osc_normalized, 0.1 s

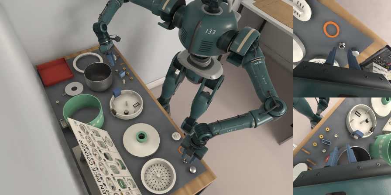R 377 -355 156, 9 47 -88, 79 50 34, 26. L 522 296 55, 21 0 -98, 0 100 0, 35. Base. Camera 982 366 1046, -49 -36 -79, -65 76 5

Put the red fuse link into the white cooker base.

[-0.023, -0.072, -0.009, 0.083, 0.090, -0.159, 0.35, 0.000, 0.000, 0.000, 0.000, 0.000, 0.000, 0.37, 0.000, 0.000, 0.000]
